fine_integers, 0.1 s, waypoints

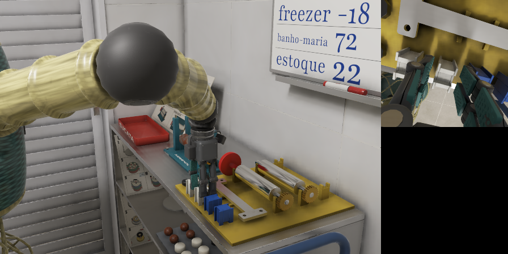R 608 -350 62, 0 0 -100, -11 -99 0, 44. Base. Camera 88 -1170 546, 48 82 -30, 86 -51 -2
60768,-34978,6240,31330,-1657,4,4388,0,0,0

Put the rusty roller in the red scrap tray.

61294,-34133,10448,31350,-1488,22,6183,53,4,1
